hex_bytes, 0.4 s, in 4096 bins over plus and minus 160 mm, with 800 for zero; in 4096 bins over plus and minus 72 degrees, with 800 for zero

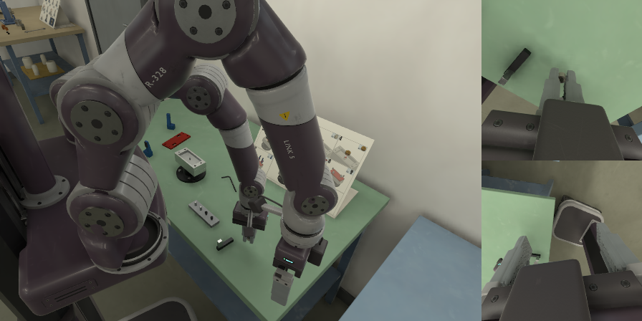R 109 517 314, 0 100 0, -47 0 -88, 94. L 49 746 574, 0 100 0, 96 0 -28, 11. Base. Camera 1602, 2 62 79, 100 -3 0

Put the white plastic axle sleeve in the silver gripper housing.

7FD7FE7FF800800800000AFC4917177F97F58BEFFF800800800
